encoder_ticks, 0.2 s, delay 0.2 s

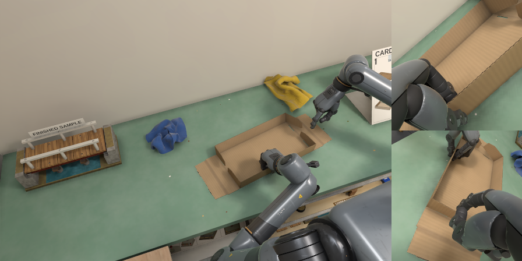R joints 31 58 -20 110 88 -92 -42, 516 -242 102, -3 -20 -98, 9 98 -20, 0, tips 35 77 94, 30 110 120, 6 41 65, -13 37 60. L joints 18 30 -58 128 -6 -91 65, 444 25 21, 6 -1 -100, -100 5 -6, 0, tips 17 -39 123, 24 -51 125, 6 -50 123, -13 -48 120. Torso joints 656. Camera -50 464 1027, 60 -19 -77, -38 -92 -7
2397,2710,1824,3304,3048,1005,1569,0,35,77,94,30,110,120,6,41,65,-13,37,60,2251,2389,1389,3499,1983,1009,2787,0,17,-39,123,24,-51,125,6,-50,123,-13,-48,120,656

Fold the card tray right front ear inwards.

2322,2685,1907,3282,3133,1063,1496,0,36,78,94,30,110,120,6,41,65,-13,37,60,2247,2391,1385,3487,1985,1020,2788,0,22,-75,103,22,-26,112,6,-43,119,-13,-44,119,655
